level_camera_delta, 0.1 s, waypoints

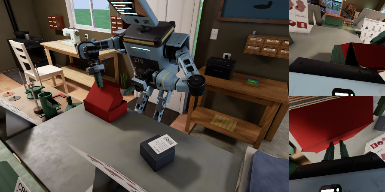R -269 439 927, 22 92 -33, 75 -37 -54, 18. L -100 455 861, -69 28 -67, -70 3 72, 0. Base. Camera 1424, 1 48 88, 100 -2 0

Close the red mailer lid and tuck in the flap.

R500500500499501501500 L490466504513518482502 B500500500
